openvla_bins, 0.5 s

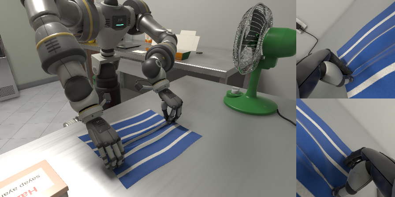R -98 160 527, 3 92 40, 72 25 -65, 59, tips 12 0 104, 18 71 106, 4 71 105, -10 71 102, -23 73 92. L 79 82 691, 3 92 40, -72 -26 65, 0, tips 13 -29 105, 18 -39 105, 3 -38 105, -10 -38 102, -23 -40 92. Camera 1227, -1 -91 -42

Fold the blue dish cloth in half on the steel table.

128 127 128 128 128 128 170 128 134 129 128 127 128 128 126 129 128 126 128 128 126 128 128 128 128 128 128 128 0 128 128 128 128 128 128 128 128 128 128 128 128 128 128 128
